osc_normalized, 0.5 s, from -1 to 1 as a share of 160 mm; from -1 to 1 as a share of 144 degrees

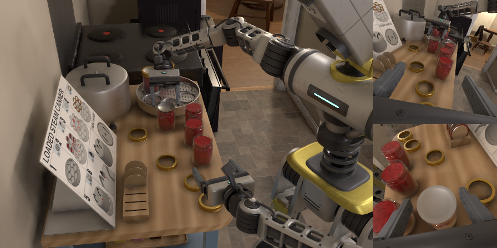R 229 -560 108, 38 71 -60, 89 -47 0, 76. L 340 -124 178, -24 -95 -18, -97 25 0, 94. Base. Camera 840 491 891, -45 -67 -59, -83 55 1

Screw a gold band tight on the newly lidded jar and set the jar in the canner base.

[0.134, -0.067, 0.213, -0.028, 0.028, -0.010, -0.62, 0.000, 0.000, 0.000, 0.000, 0.000, 0.000, -0.71, 0.000, 0.000, 0.000]
